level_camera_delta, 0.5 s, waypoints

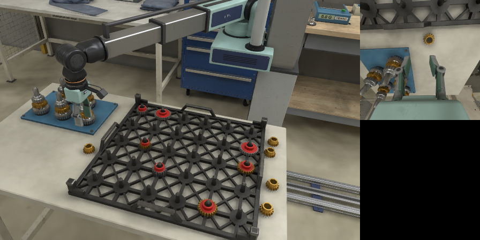R -315 615 815, 0 100 0, -28 0 -96, 46. Base. Camera 736, 2 60 80, 100 -4 0

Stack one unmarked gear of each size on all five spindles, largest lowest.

R512540462500500500500 B500500500
